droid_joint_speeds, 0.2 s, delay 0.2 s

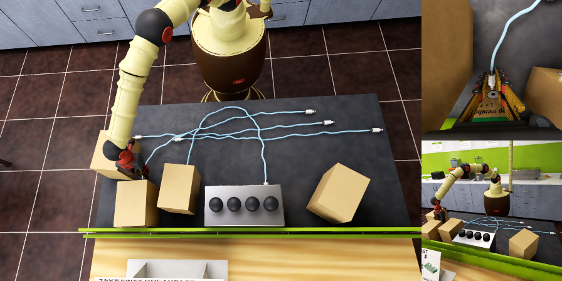R joints 45 49 22 58 3 48 -37, 570 -532 61, 5 -1 -100, 18 98 0, 17. Torso joints 259. Base. Camera 940 -188 1148, -38 -2 -93, 22 97 -11

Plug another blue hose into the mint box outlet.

[-0.04, 0.12, -0.08, -0.15, 0.00, 0.10, 0.05, 1.00, 0.000, 0.000, 0.000, 0.00]
